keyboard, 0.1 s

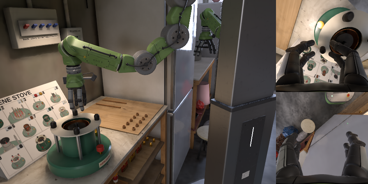R 470 223 1444, 0 100 0, -91 0 -41, 126, tips 18 -74 147, 18 74 147, -18 74 147, -18 -74 147. L -274 334 815, 0 100 0, 8 0 -100, 39, tips 19 28 147, 18 -27 146, -18 -28 146, -18 28 146. Base. Camera 542, -1 33 95, 100 4 0

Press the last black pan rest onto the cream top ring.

L> d8 r2 w15
